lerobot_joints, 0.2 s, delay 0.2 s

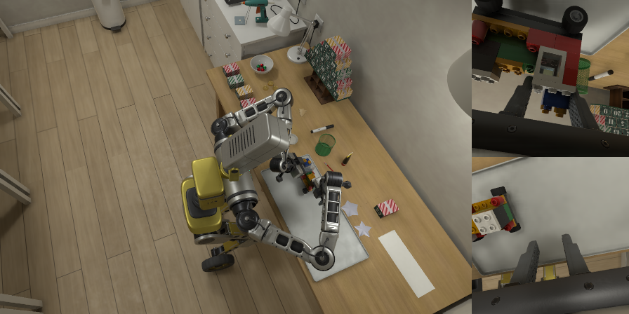R joints 100 46 -78 112 -75 104 -119, 386 -168 160, 0 2 -100, 13 -99 -2, 34. L joints 115 7 -105 126 61 -99 127, 400 13 130, 79 13 -60, -16 99 1, 47. Torso joints 230. Base. Camera -115 -569 1454, 14 46 -88, 97 -24 2
{"right_j1.pos": 100.3, "right_j2.pos": 45.9, "right_j3.pos": -77.7, "right_j4.pos": 111.6, "right_j5.pos": -75.1, "right_j6.pos": 104.2, "right_j7.pos": -118.8, "right_grip.pos": 31, "left_j1.pos": 114.7, "left_j2.pos": 7.1, "left_j3.pos": -104.5, "left_j4.pos": 126.1, "left_j5.pos": 61.4, "left_j6.pos": -99.1, "left_j7.pos": 127.3, "left_grip.pos": 43, "t1.pos": 230.0, "forward.pos": 0.0, "left.pos": 0.0, "turn_left.pos": 0.0}

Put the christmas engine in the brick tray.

{"right_j1.pos": 102.2, "right_j2.pos": 43.8, "right_j3.pos": -80.9, "right_j4.pos": 111.2, "right_j5.pos": -75.4, "right_j6.pos": 103.0, "right_j7.pos": -119.2, "right_grip.pos": 31, "left_j1.pos": 112.5, "left_j2.pos": 4.8, "left_j3.pos": -108.4, "left_j4.pos": 126.3, "left_j5.pos": 58.6, "left_j6.pos": -98.0, "left_j7.pos": 131.4, "left_grip.pos": 34, "t1.pos": 230.1, "forward.pos": 0.0, "left.pos": 0.0, "turn_left.pos": 0.0}
